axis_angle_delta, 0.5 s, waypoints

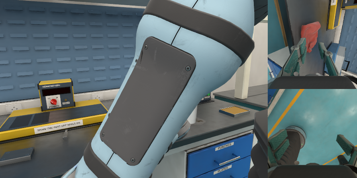R 520 -389 180, 0 0 -100, 0 -100 0, 120. L 332 438 58, 58 63 -52, 37 36 85, 33. Camera -171 233 339, 90 37 -21, 37 -93 -4

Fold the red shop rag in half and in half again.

right position: 0.1 0.2 0.0; rotation: -0.96 0.29 -0.03 0.1
left position: 2.5 1.6 2.2; rotation: -0.35 0.76 -0.55 20.6; gripper: 4.2
